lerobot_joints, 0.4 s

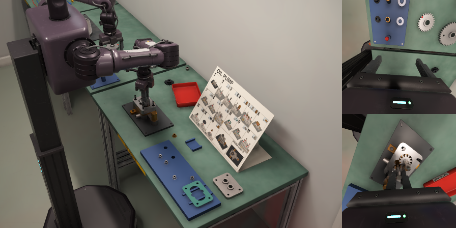R joints 85 11 -110 96 -69 -7 46, 393 6 94, 0 0 -100, 77 64 0, 15. L joints 101 80 -114 119 -77 -5 38, 371 355 171, 0 0 -100, 100 1 0, 98. Torso joints 893. Base. Camera -247 -1406 1256, 37 68 -63, 87 -49 0
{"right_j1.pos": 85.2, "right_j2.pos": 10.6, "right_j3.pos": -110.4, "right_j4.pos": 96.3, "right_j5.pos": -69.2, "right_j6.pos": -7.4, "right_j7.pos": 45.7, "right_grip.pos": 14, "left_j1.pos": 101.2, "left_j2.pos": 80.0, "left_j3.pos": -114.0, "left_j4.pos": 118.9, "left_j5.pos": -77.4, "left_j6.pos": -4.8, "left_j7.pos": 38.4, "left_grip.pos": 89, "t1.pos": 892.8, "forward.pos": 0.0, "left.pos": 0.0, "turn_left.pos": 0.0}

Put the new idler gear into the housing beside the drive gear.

{"right_j1.pos": 84.1, "right_j2.pos": 10.7, "right_j3.pos": -111.1, "right_j4.pos": 95.5, "right_j5.pos": -68.0, "right_j6.pos": -8.2, "right_j7.pos": 44.8, "right_grip.pos": 0, "left_j1.pos": 101.2, "left_j2.pos": 80.0, "left_j3.pos": -114.0, "left_j4.pos": 118.9, "left_j5.pos": -77.4, "left_j6.pos": -4.8, "left_j7.pos": 38.4, "left_grip.pos": 89, "t1.pos": 892.8, "forward.pos": -0.2, "left.pos": 0.0, "turn_left.pos": 0.0}
